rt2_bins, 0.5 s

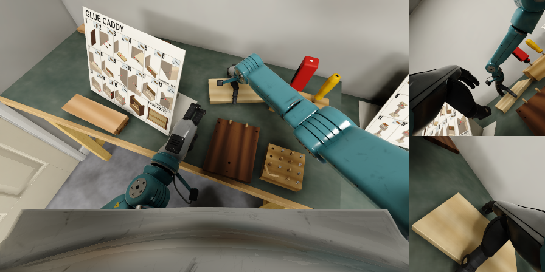R 648 -116 815, 0 0 -100, 100 4 0, 96, tips 15 -33 110, 21 126 110, 4 127 111. L 381 20 959, 71 -29 -64, -59 24 -77, 60, tips 15 -10 125, 21 -85 126, 4 -86 125. Base. Head 0 62. Camera 119 0 1384, 47 0 -88, 0 -100 0

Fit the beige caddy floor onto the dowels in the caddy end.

0 128 129 123 128 128 128 0 128 128 128 128 128 128 128 128 128 130 121 131 122 112 127 89 128 130 128 128 126 128 128 129 128 128 128 128 128 128
